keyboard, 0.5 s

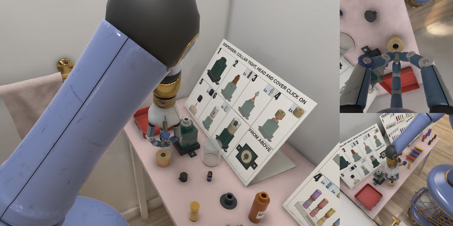R -24 544 522, -5 100 2, -89 -5 45, 11, tips 0 -13 146, 11 8 146, -11 7 146. Base. Camera 641, 0 64 77, 100 1 0

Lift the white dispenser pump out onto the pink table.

> f7 x11 thumb 0 -1 1 index 2 1 1 middle -1 1 1
